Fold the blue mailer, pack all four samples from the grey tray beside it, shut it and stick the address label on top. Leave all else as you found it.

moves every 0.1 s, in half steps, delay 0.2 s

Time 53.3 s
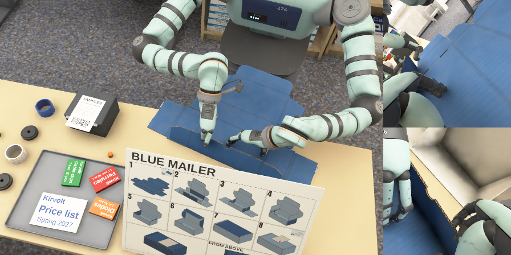C557 R519725385502600504478505403025t513513590i513566591m505537563e470705452 L547732379497600501593503463081t514507603i518411604m504409605e631708397

R492496475506498498500
R490500476506498499500
R490502476504500500500
R494502485 Lm501504501
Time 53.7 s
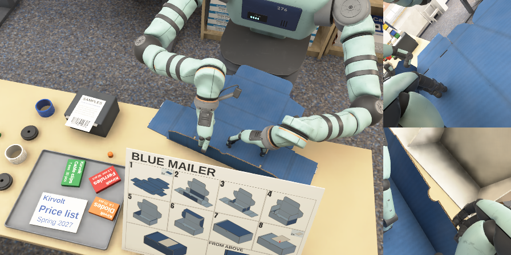C557 R517723380504599510479511403025t513513590i513565591m505537563e473703449 L547732379497600501593503463081t513507603i518411604m503410605e631709397

hold
Ri500501500 Lm501505501
hold
hold
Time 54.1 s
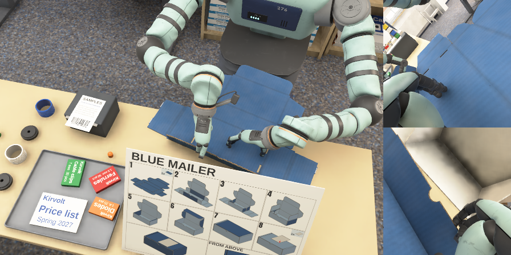C557 R515724377504599512479513403025t513513590i513565591m505537563e474702448 L547732379497600501593503463081t513507603i518411604m503410605e631708397

Rm500500499
R500498500
R502496499
hold
R501498502
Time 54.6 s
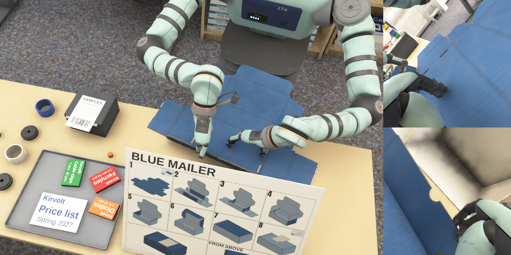C557 R515724377504599512479513403025t513513590i513566591m505537562e474702448 L547732379497600501593503463081t513507603i518411604m503410605e631709397

Ri500499500 Lm501506501
hold
Lm501506502
Rm500500501
hold
Lt498499500
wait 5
Lm501506501
hold
hold
hold
hold
Lm500507501
hold
hold
hold
hold
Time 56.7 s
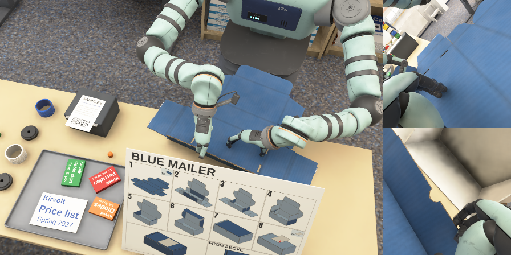C557 R515724377504599512479513403025t513513590i513566591m505537563e474702448 L547732379497600501593503463081t513507603i518411604m503410605e631709397

Ri500499499 Lm501507501
hold
hold
Ri500499500
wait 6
R496500491506500498500
R493504479512500497500
R493510479514500496500
R495510483512500497500i500501500
R498508490
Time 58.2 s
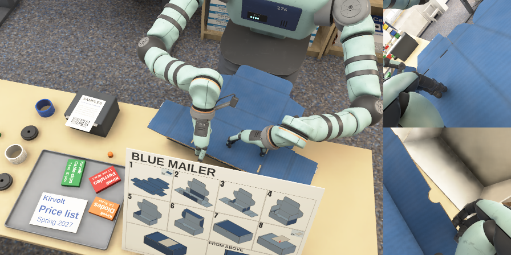C557 R515724375505599515479516404025t513513590i513565591m505537563e476701446 L547732379497600501593503463081t513507603i518411604m503410605e631709397

hold
R501500502500500500500
hold
Rm500499500 Lt499499500
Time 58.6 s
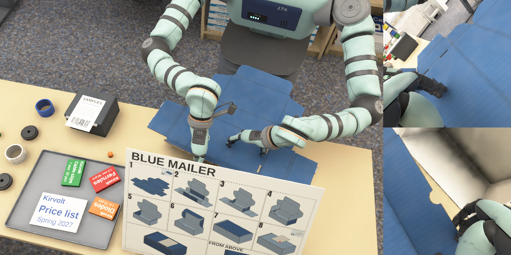C557 R514726372507597522479523405025t513513590i513566591m505537563e479700444 L547732379497600501593503463081t513507603i518411604m503410605e631709397

Lm501507502
hold
Rm500500499
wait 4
Rm500499501
hold
hold
Lm501506501
hold
hold
hold
Rm500501500
hold
hold
hold
Rm499500500 Lt500499500
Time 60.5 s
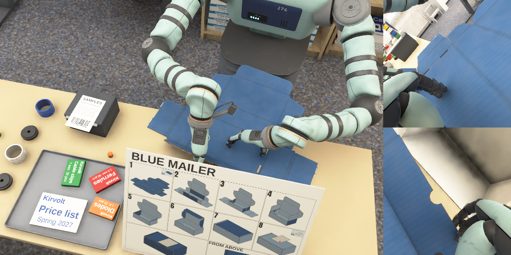C557 R514726372506597522479523405025t513513590i513566591m505537562e479700444 L547732379497600501593503463081t513507602i518411604m504410605e631709397

hold
hold
Rm500499501
hold
hold
hold
hold
Rm501500500
hold
hold
Lm500506501
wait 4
R499500498500498500500 L502506499499498498500
R499500494500496500500m499500499 L500506496499496498500
R501498491500496500500 L499506494501496497500
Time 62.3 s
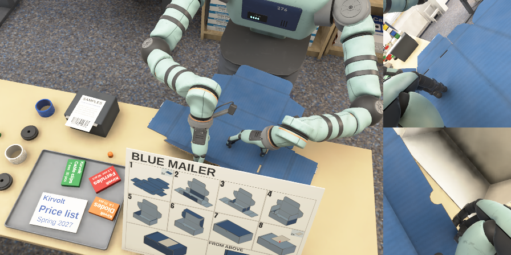C557 R514726372506597522479523405025t513513590i513566591m506536563e479700444 L547732379497600501593503463081t513507602i518411604m504410605e631709397

R500496489500496500500 L499506494501494497500
R500498489500496500500 L499506494
R500500489500496500500m501500501 L499506494499496498500
R500500489500496500500 L499506494499494498500t498499500m498505501
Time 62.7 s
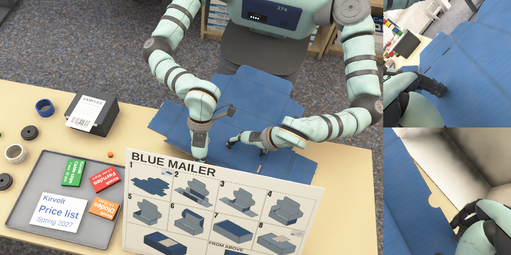C557 R514726370506597522482523404025t513513590i513566591m505537562e480699443 L546732378497600501594503466081t515507602i518411604m505411605e631708397

R500498489500496500500 L499506494498494496500m497504501
R500498489500494500500 L499506494498494496500t497499500
R500500489 L499506494499494498500t498501501
R499500487498496501500 L499506494499494498500t500504501m496503502
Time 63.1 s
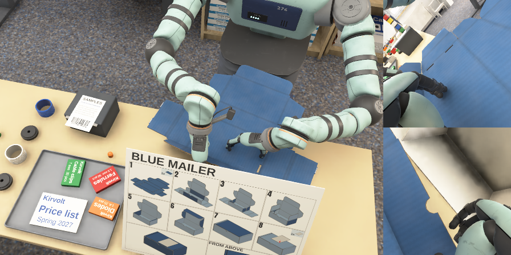C557 R513726367505597523486523404025t513513590i513566591m506536563e482699442 L546732377497600501595503469081t513506602i518411604m505412605e631708397

R499498487498494501500 L499506494501494497500
R498498490 L499506494501494497500m497501501
R498500490500496500500 L498506494498494496500
R498500490500496500500 L498508494498494496500t500501499m497501500
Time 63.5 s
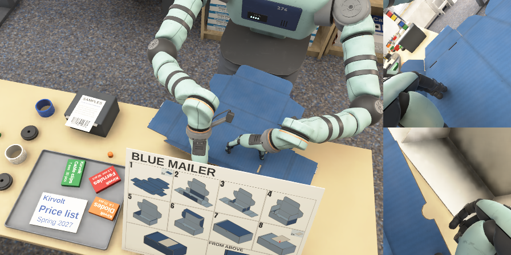C557 R513727365504597523489523403025t513513590i513566591m506536563e484698441 L546732376497600501596503472081t513509603i518411604m504413606e631708397

R499498492500496500500 L498508494
R500498494 Lm498501501
Lm499501501
Lt500498501
